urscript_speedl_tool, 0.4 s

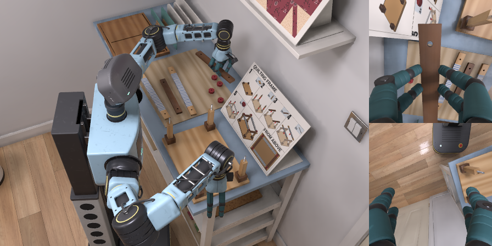R 109 1122 643, 0 100 0, -6 0 100, 112, tips 19 -66 131, 19 66 131, -19 66 131, -19 -66 131. L 182 1210 1343, 0 100 0, -81 0 -59, 23, tips 18 19 130, 19 -20 130, -19 -20 131, -19 19 130. Base. Camera 2259, 1 76 65, 100 -1 0

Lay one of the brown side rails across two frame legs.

speedl(in_tool([0.001, -0.003, 0.000, 0.00, 0.00, 0.00]), a=5) # right
rq_move(0) # right
set_thumb([0.000, 0.000, 0.000]) # right
set_index([0.000, 0.000, 0.000]) # right
set_middle([0.000, 0.000, 0.000]) # right
set_ring([0.000, 0.000, 0.000]) # right
speedl(in_tool([0.002, 0.002, -0.002, 0.00, 0.00, 0.00]), a=5) # left
rq_move(237) # left
set_thumb([0.000, 0.000, 0.000]) # left
set_index([0.000, 0.000, 0.000]) # left
set_middle([0.000, 0.000, 0.000]) # left
set_ring([0.000, 0.000, 0.000]) # left
set_base([0.096, -0.172, 0.099])
